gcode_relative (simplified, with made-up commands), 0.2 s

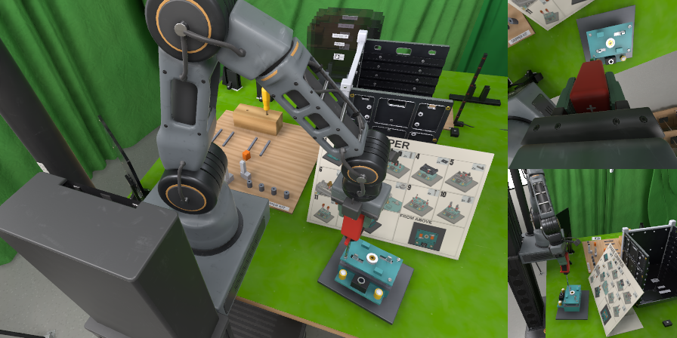R 160 -309 284, 17 -4 -98, -24 -97 0, 42. Base. Camera -291 -300 851, 63 31 -71, 37 -93 -7

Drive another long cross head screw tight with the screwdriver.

G91 G1 X0.2 Y0.2 Z-4.8 A0.0 B0.0 C0.0 S32.2
